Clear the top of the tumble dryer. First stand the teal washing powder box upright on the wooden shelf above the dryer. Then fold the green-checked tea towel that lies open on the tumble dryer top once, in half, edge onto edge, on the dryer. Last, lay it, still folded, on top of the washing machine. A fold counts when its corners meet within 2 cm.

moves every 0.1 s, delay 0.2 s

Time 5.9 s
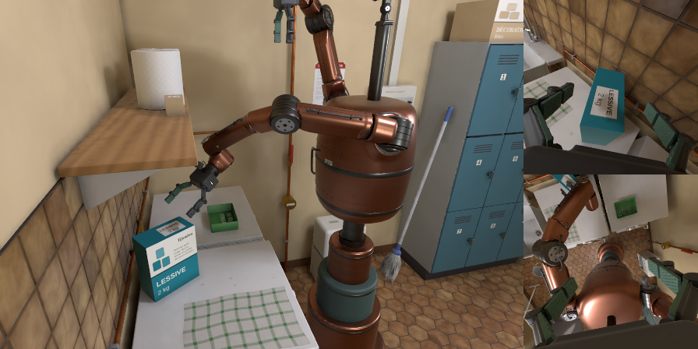C523 R519503577500600500476500597138e563480640 L419646511440553440429500571138e519559515

L485531484
L486530485
L487529486
L489527488
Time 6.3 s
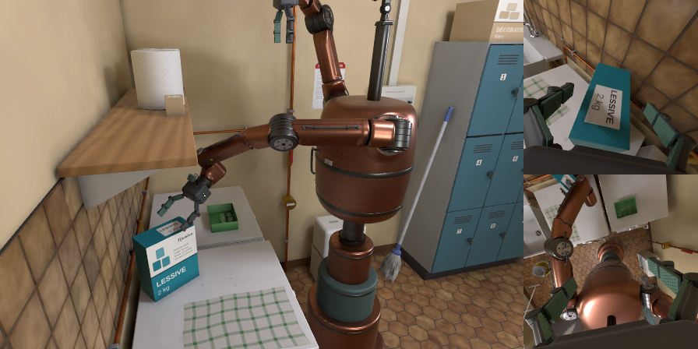C523 R519503577500600500476500597138e563480640 L413657505443553438426500568138e518575515

L491523490
L495515494
hold
L499503499
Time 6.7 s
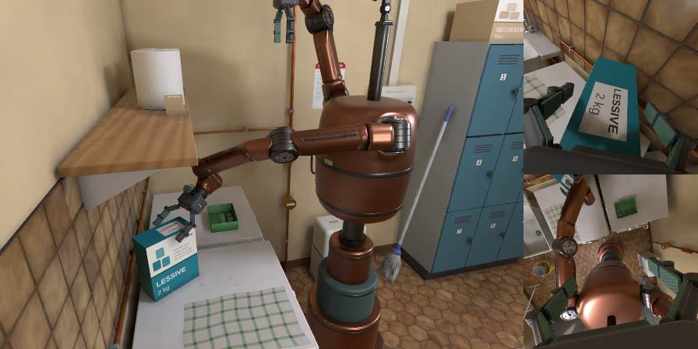C523 R519503577500600500476500597138e563480640 L410666501443553438426500568138e518586517

L500501499500500500460
L500500500500500500460
L500500500500500500460
L500499500500500500460
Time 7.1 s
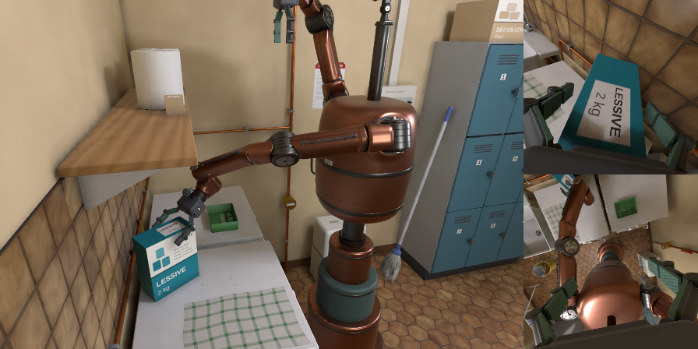C523 R519503577500600500476500597138e563480640 L409668500442553438427500568137e519589517

L500499500500500500460
L500499500500500500460
L500499500500500500460
L499500501500501500460
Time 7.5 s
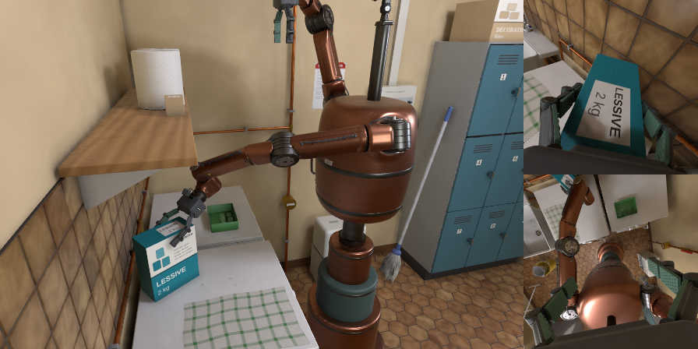C523 R519503577500600500476500597138e563480640 L409668500442553438427500568107e519589518

L499500501500500500490
L499500501500500500490
L499500500500500500490
hold
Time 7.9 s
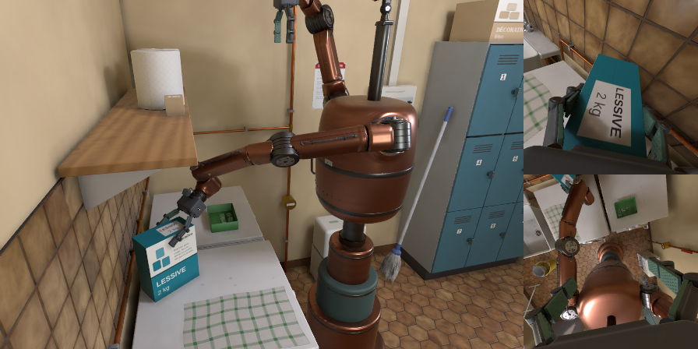C523 R520503577500600500476500597138e563480640 L409668500443553438426500568099e519589518

hold
hold
hold
L504491503500501500500
L509481505
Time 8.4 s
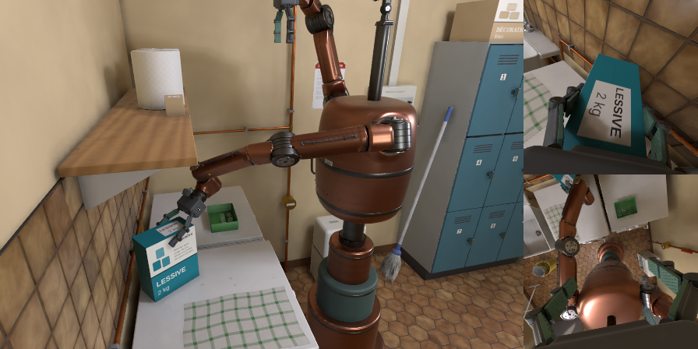C523 R520503577500600500476500597138e563480640 L409668500443553438426500568099e519589518

L516468506
L523454506
L529441505499501501500
L536434506499503501500
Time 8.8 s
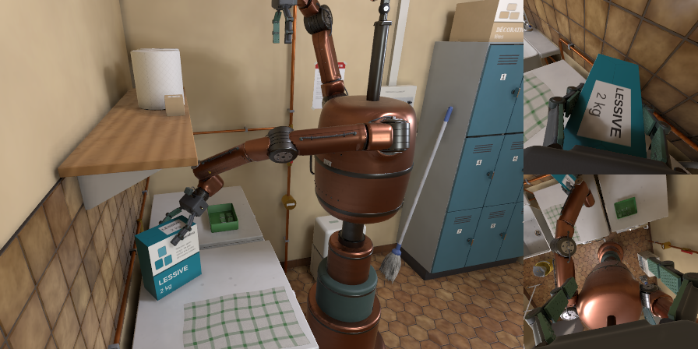C523 R518504577500600500476500597138e563481640 L412666502442554439428500569099e518584515

L543436506499506501500
L549436505499508501500
L554438503498509501500
L559441502498509501500
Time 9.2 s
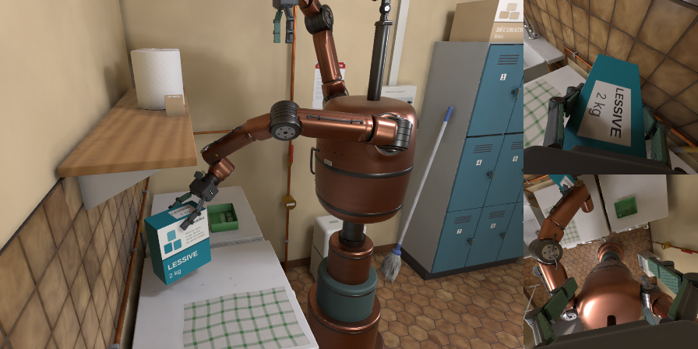C523 R519503577500600500476500597138e563480640 L422650504439555442431500573099e519561508

L562443501499509501500
L562445500499509501500e535433480
L561446499499510502500e539437480
L561446498499510501500e543440480
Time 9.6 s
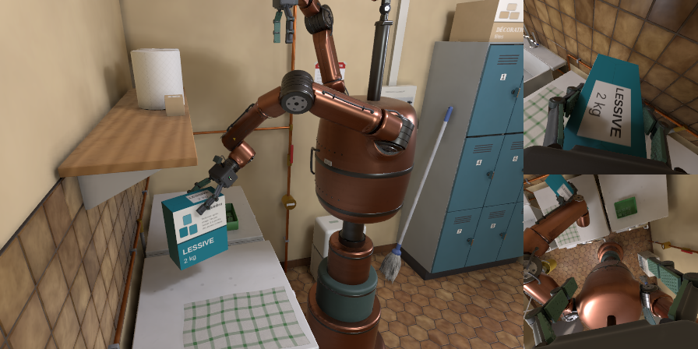C523 R519503577500600500476500597138e563481640 L440635505433554449440500580099e527537500

L560444497499510501500e548443477
L559442497499510501500e552447474
L556439496499510502500e558450470
L551436495499511502500e565453467
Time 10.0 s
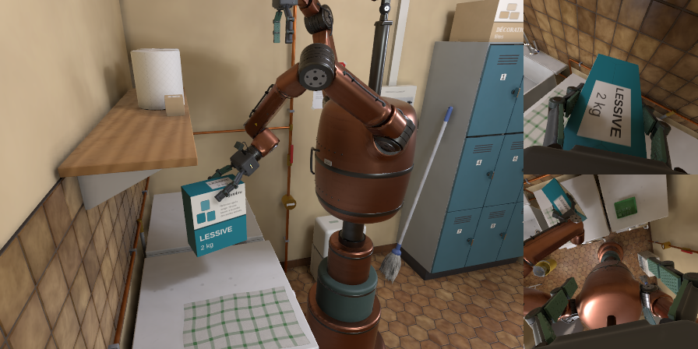C523 R519503577500600500476500597138e563480640 L459621504428554458450500586099e539518492

L542431494500512502500e571463455
L532426493499512502500e574473447
L521421493500509503500e571485445
L513417493500506504500e565493451
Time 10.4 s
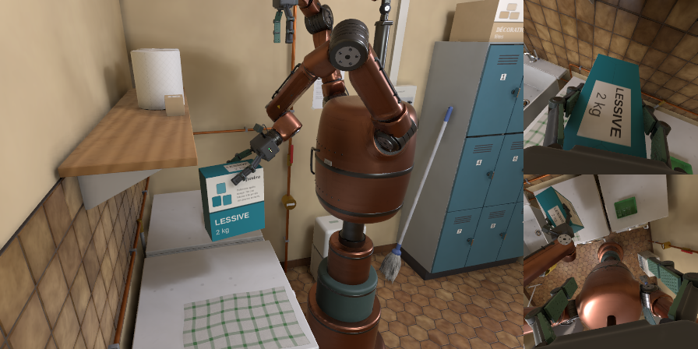C523 R519503577500600500476500597138e563480640 L474604503424555467461501592099e558504481

L507415494500504504500e555503455
L505414495e548506460
L504414496500503504500e544506468
L504413495e541502478
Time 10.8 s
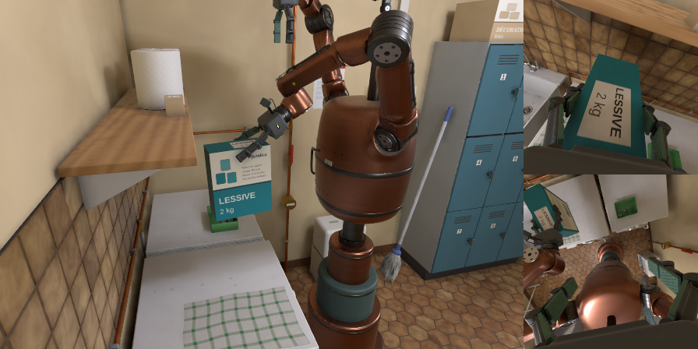C523 R519503577500600500476500597138e563480640 L478582500422556472467502594099e579500466

L504413496500503505500e534505480
L504413496e526506483
L504413497500502505500e522505487
L504414497500502504500e519501492
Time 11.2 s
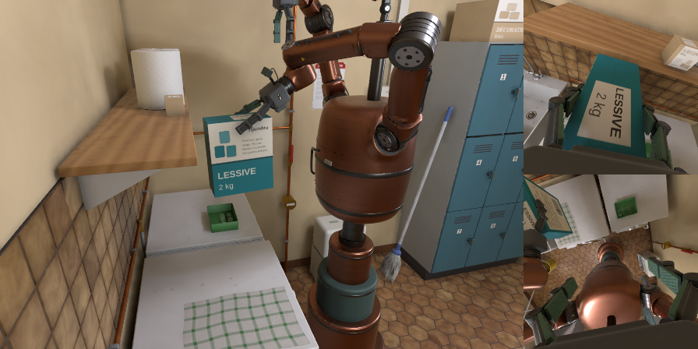C523 R519503577500600500476500597138e563480640 L480559498422556474469502595099e591501457

L504413497500502504500e518497498
L505413497500503504500e515495501
L505413497e512493504
L505415497500503504500e506495504
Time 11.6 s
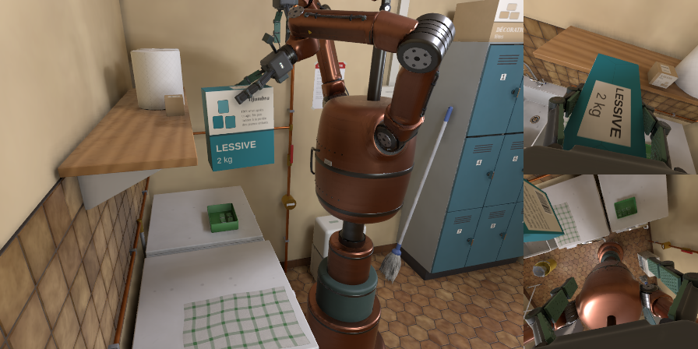C523 R519503577500600500476500597138e563480640 L480536496421556475471502596099e596502454

L505417496500503504500e500496504
L503420495500503504500e497496506
L495431491500503504500e493496507
L483445486500503504500e488497508
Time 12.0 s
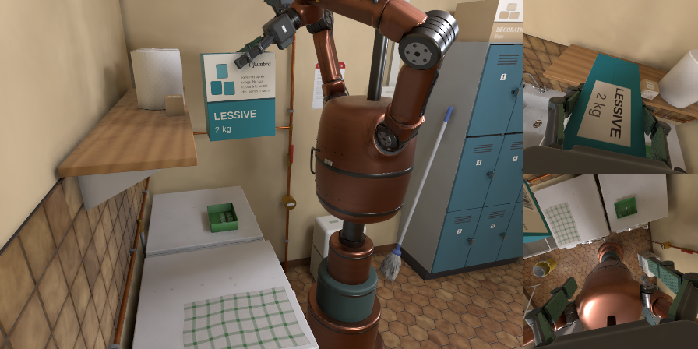C523 R519503577500600500476500597138e563480640 L481512495420556478474501597099e598501456

L466464483500502503500e479499509
L451479481e471501512
L441489482e463502515
L437494482e459504518
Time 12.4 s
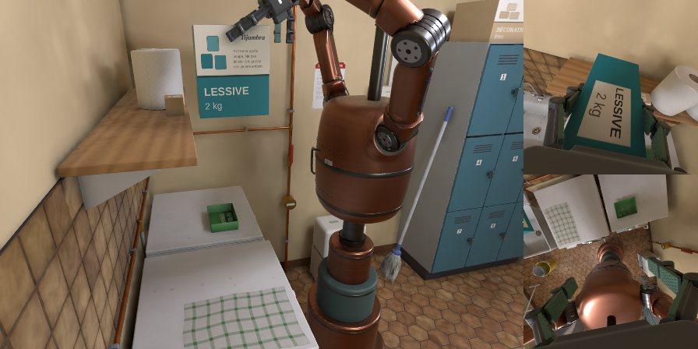C523 R520503577500600500476500597138e563480640 L475496490418554480477501597099e594499458

L437494484e456505521
L438493485e453508524
L438493485e450510527
L438493485e448513531
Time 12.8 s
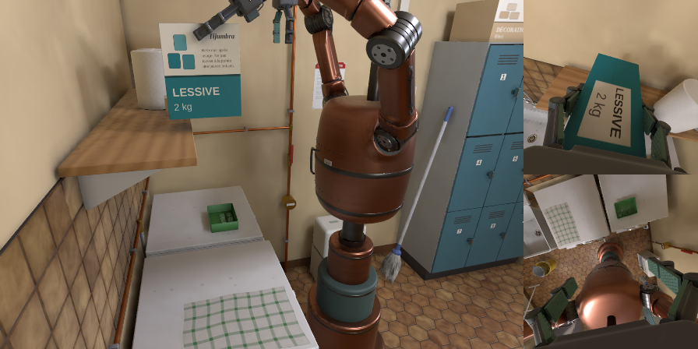C523 R519504577500600500476500597138e563480640 L455496484419555480477501597099e581501463

L439493486e447517536
L443494488e447520540
L454498491e455520535
L465503494e466519526
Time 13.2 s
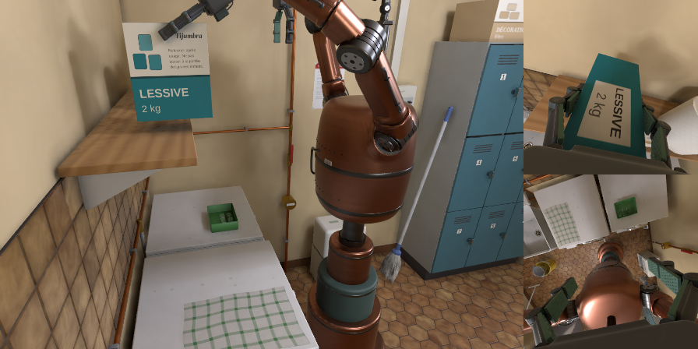C523 R519504577500600500476500597138e563480640 L435496478419555481477501597099e564504472

L476507496e478515515
L485508497e486512508
L492505499e493507504
Le498502502
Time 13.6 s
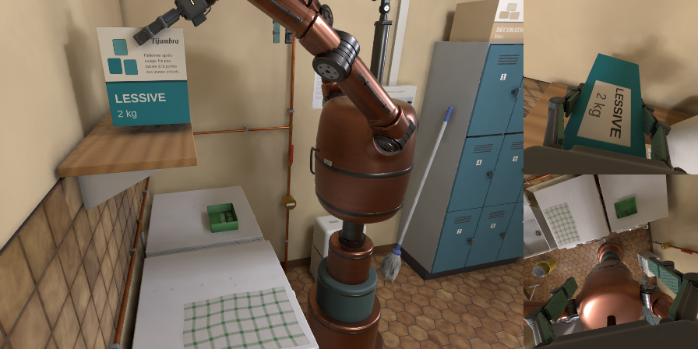C523 R519504577500600500476500597138e563480640 L422500475418554480477501597099e550511481

hold
hold
hold
L505493502500500501500
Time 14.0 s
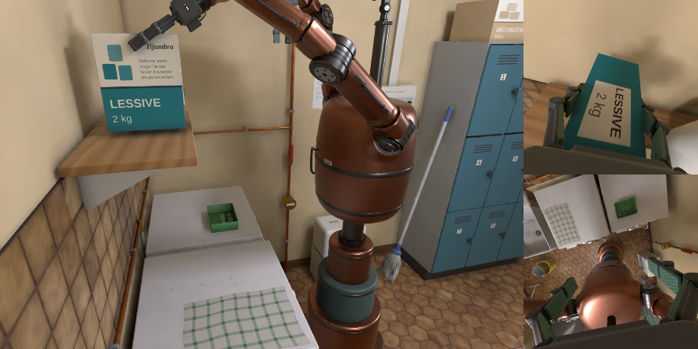C523 R519503577500600500476500597138e563480640 L419502474418554480477500597099e548512482

hold
L504496501
L504499501
L505501502
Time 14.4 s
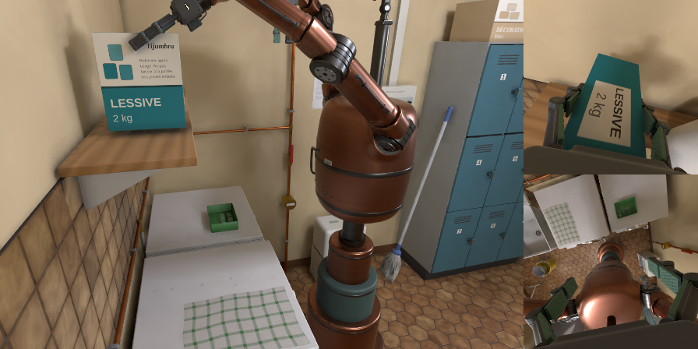C523 R519503577500600500476500597138e563480640 L420502475418554480477500597099e548512482

L505501502
L505501502
L505501502
L504501502
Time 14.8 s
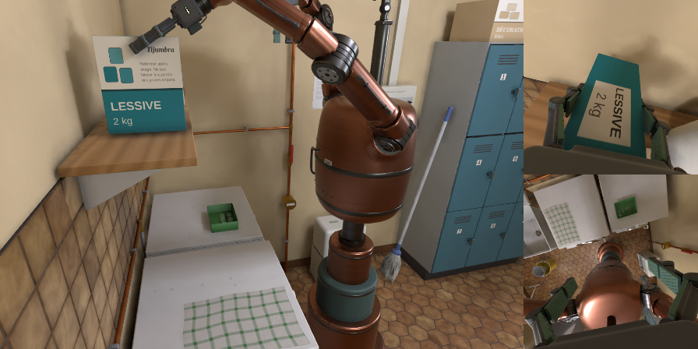C523 R519503577500600500476500597138e563480640 L420504474418553480477500597099e549512480

L504502503
L504494502
hold
hold
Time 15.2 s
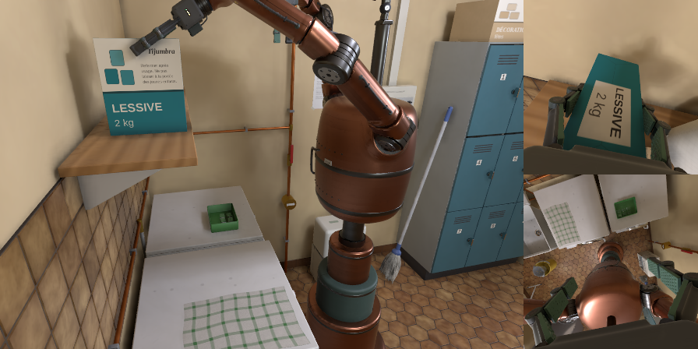C523 R519503577500600500476500597138e563480640 L420505474418554480477500597099e550512478

hold
L504493502
hold
L504493502500500501538
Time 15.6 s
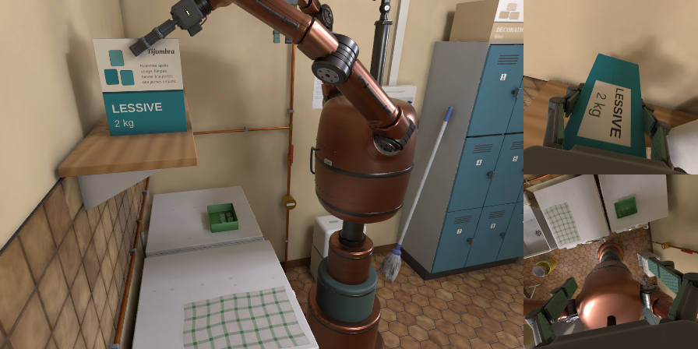C523 R519504577500600500476500597138e563480640 L420505474418554481477500597099e549513479

L502497502
L502499502
L504500502
L512488502
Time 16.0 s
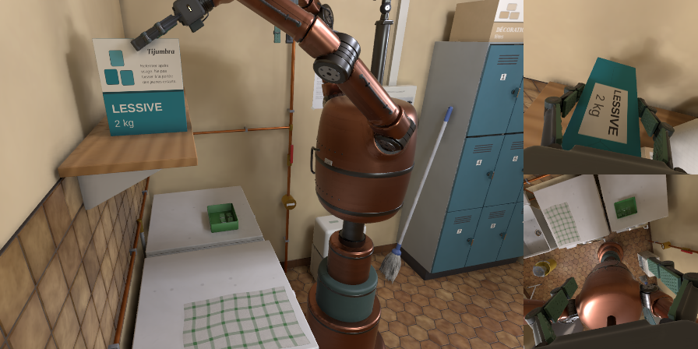C523 R520503577500600500476500597138e563480640 L421502475417553481477499597109e550512479

L525476505
L540467509
L552469512
L559477513
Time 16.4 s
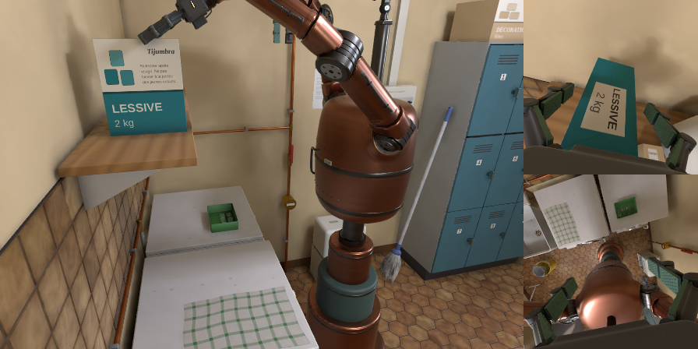C523 R519504577500600500476500597138e563480640 L424499476418553481477500597137e552510478

L562491513
L563503513
L563512513500500499500
L561518513e551495467
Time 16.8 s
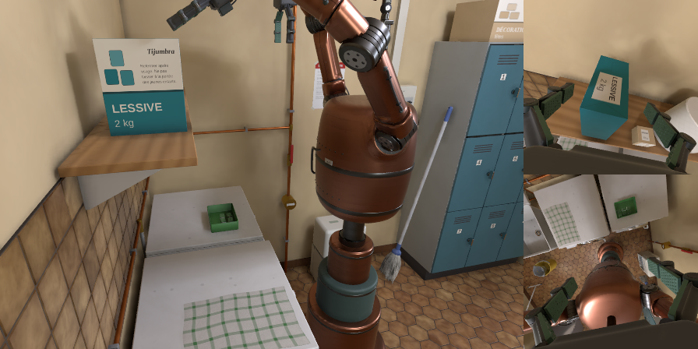C523 R520503577500600500476500597138e563480640 L442492480417552480477500597137e565504472

L554521512
L544523510
L530520507
hold
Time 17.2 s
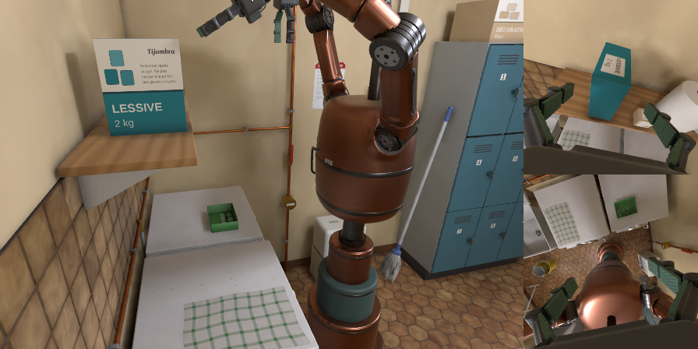C523 R520503577500600500476500597138e563480640 L460497484417552480477500597137e581502461

L507507501
hold
hold
hold
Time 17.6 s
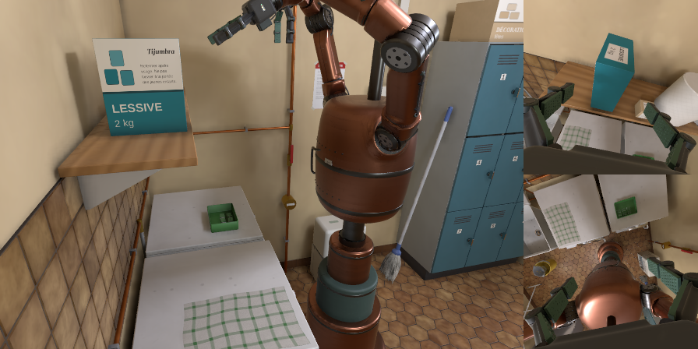C523 R519503577500600500476500597138e563480640 L466501485417553480477500597137e587502457

hold
R499502498500504500500 L502502498503498500500
R498504496500508500496e496501499 L505505496507496499497
R496508493500514500500e492503499 L510509492512493499500
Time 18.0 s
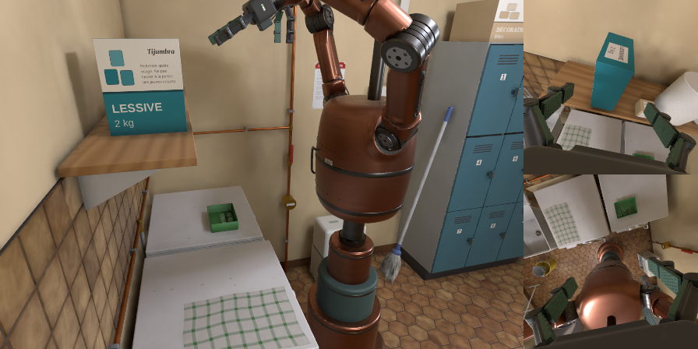C523 R519503577500600500476500597138e563480640 L466501486418553480477500597137e587502457

R495511490499519500493e488504500 L513512488517490498494
R493514487499524500500e484505500 L517516484522487498500
R492516484499529500495e481505499 L519519481526483497495
R490519481499535499500e477507498 L523523479530479496500
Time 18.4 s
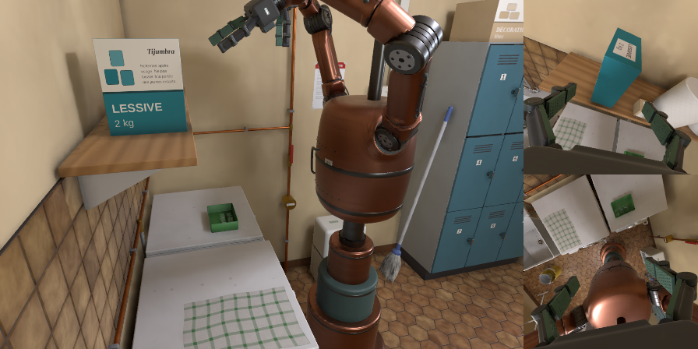C523 R518506575500600500491500600131e561481640 L469504483419556481469488594130e589503455

R489522478499539499494e474508496 L525526477534476496494
R488525476499543499500e472510495 L527528475536473495500
R488526475499545499494e471511494 L528529474537471495493
R489526474499547499500e472512493 L528530473537468494500
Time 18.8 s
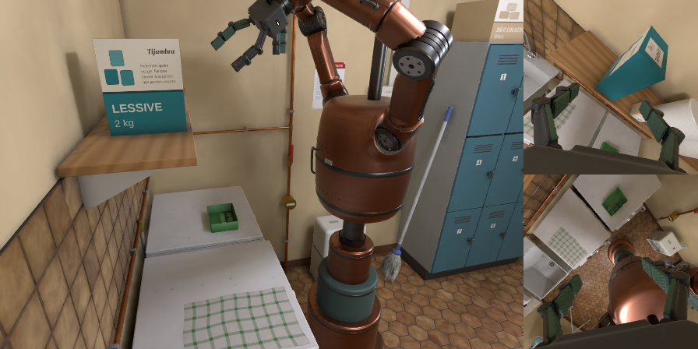C523 R515512569500600499527501596121e555482639 L476511477425564484450461577120e593506450

R490526473498547499493e478509491 L528530474536467494494
R490526473498547499500e481508489 L528530476535466493500
R491527473499547499494e488505486 L527530477534465493494
R492527473499547499500e488505485 L527530476533463493500
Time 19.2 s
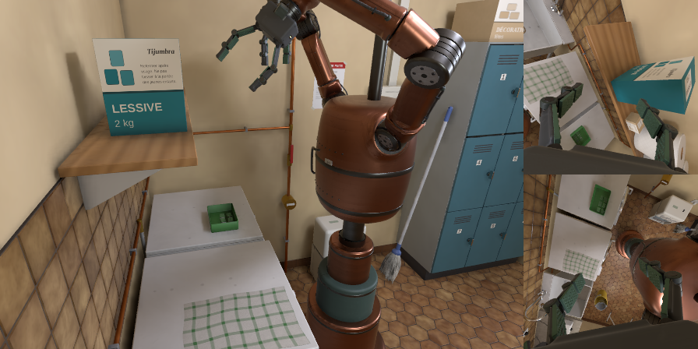C523 R512520561501600498570501572111e546486637 L484520469433573487428441536111e598510445

R492527472499547498494e490505484 L526530477532463492494
R492527472499547498500e492504483 L525530477531462492500
R492526472499547498493e490506483 L524530478530461492494
R493526472499548498500e492504482 L523530479528460492500
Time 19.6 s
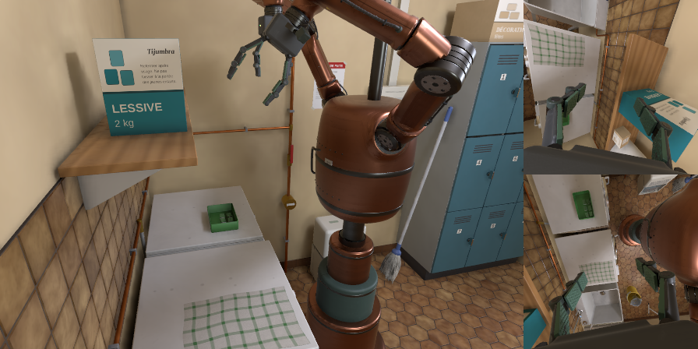C523 R509528552501600497596500529101e543487632 L493529462443582491420442484102e602514441

R493526472499548498494e492505482 L523530480527459491493
R494527471499547498500e491506482 L522530480525459491500
R495527471499547498494e490508481 L522529481524458490494
R496527471499547498500 L521529482523457490500
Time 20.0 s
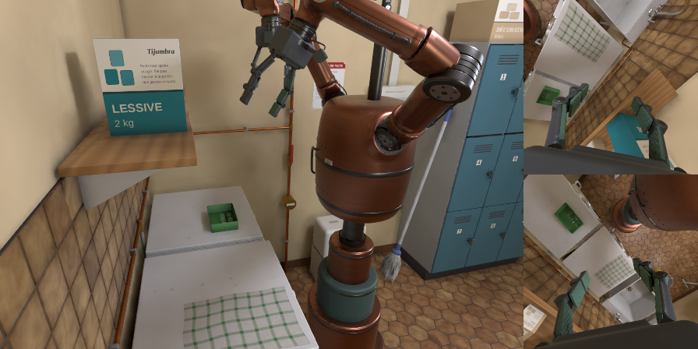C523 R507537543502600496598498478092e540489626 L500539455453588495433461437091e606518438

R496527471499547498494 L520528483522457490494
R496526471499547498500e497505477 L520528483521456490500
R497526470499547497494e492509477 L520528484519456490494
R497526469499547497500e492509476 L519528484518455490500
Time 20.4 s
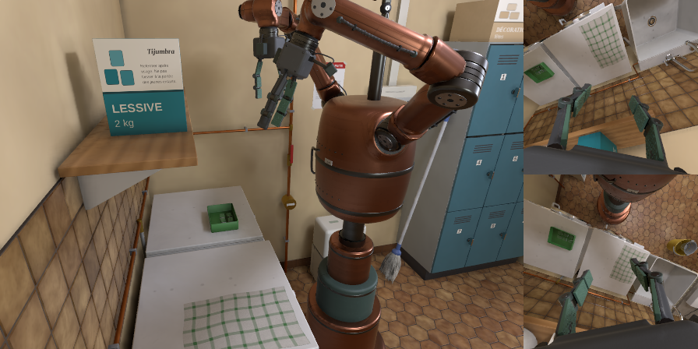C523 R506545534502600495575495434082e538491619 L506548449463593499467486407081e608521436

R497527469499547497493e495508475 L517528485516455490494
R498527469499548497500e494509475 L516528486515455490500
R500527469499548497494e496510474 L515527488514455489493
R501527469499547497500e500509473 L515526488513454489500
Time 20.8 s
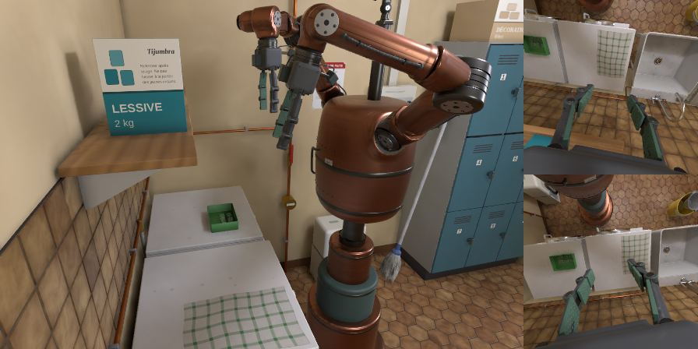C523 R505553524502600494534494406071e536493611 L512557444473596502514506401071e610524434

R500527469499547497494e501509472 L514526489512454489494
R500526469499547496500e501510471 L513525489511453489500
R501526468500547496494e496514473 L513525490510453489494
R502526468499547496500e497514472 L511524492509453489500e498508496
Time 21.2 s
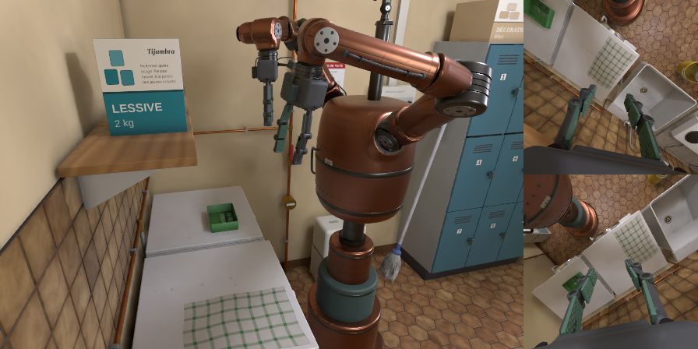C523 R505562515502600493483493402062e536496603 L516565441482598505560515421062e611526433

R502527468500547496495e499514471 L510524493507454489495
R502526469499546496500e497516473 L508522494506455490500
R503525470499543496496e498516474 L507520495505457490497
R503522473499539497500 L506517497504461491500
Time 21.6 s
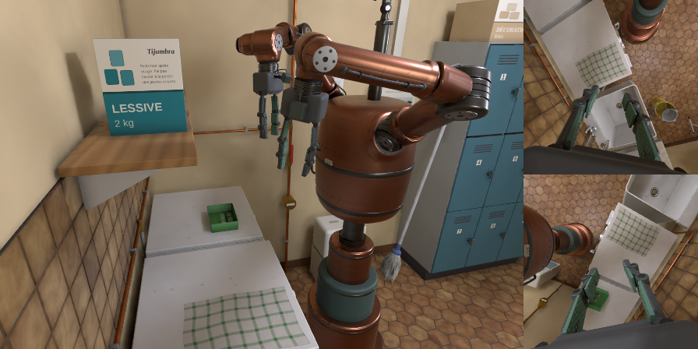C523 R505570505502600492438495422053e535500594 L520573438490599508592512462053e611528432

R503519476500534497500 L504514498503465493500
R503516480500529497500e500512481 L503511499502471494500
R503513483500524498500e496512486 L502509500501476495497e497506497
R502510487499519498500 L501506501501482497500
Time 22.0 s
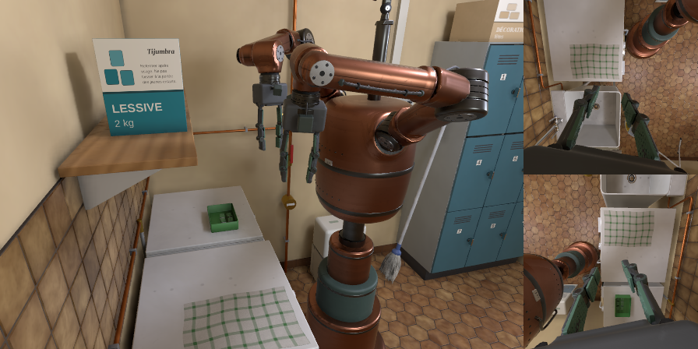C523 R506577496502600491411498454049e535505586 L521578436496599509600504503050e610529431

R501507491499513499497 L500504501501487498500
R501504495499508499500 L500502501501492499500
hold
hold
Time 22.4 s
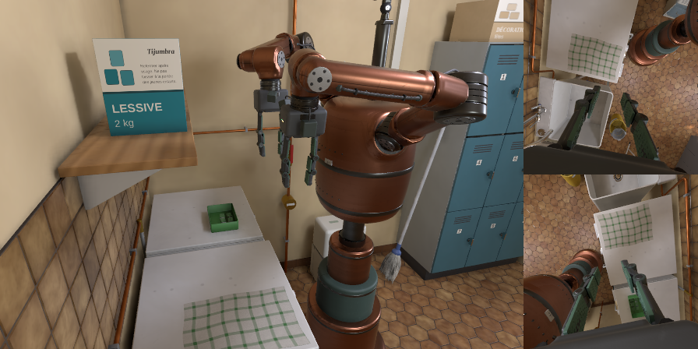C523 R507580492503599490404500473046e535508582 L522580436497599510597500522047e609530430

L500499501
hold
R500500501
hold
hold
